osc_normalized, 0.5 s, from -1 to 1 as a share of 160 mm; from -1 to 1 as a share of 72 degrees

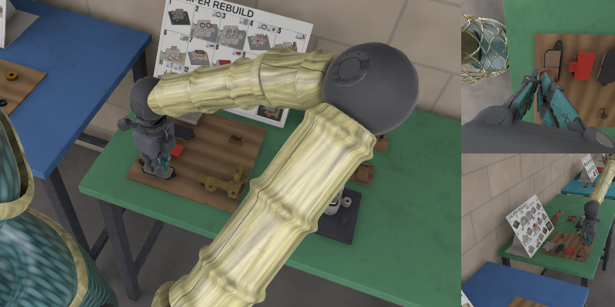R 513 49 88, 0 0 -100, 99 -11 0, 8. Base. Camera -6 -359 971, 57 24 -78, 46 -88 7

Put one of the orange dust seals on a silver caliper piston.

[0.268, -0.796, 0.024, -0.003, 0.006, 0.066, 1.00, 0.000, 0.000, 0.000]
